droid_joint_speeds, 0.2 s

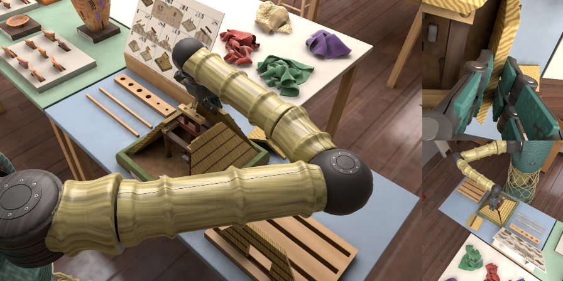R joints 93 73 88 126 -110 -88 -6, 650 -385 160, 32 -18 -93, 80 -47 37, 12. Torso joints 628. Base. Camera -172 -583 877, 68 16 -72, 24 -97 0

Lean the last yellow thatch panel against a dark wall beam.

[-0.06, 0.03, -0.04, 0.28, -0.42, -0.03, 0.26, 0.94, -0.005, 0.000, 0.000, 0.00]
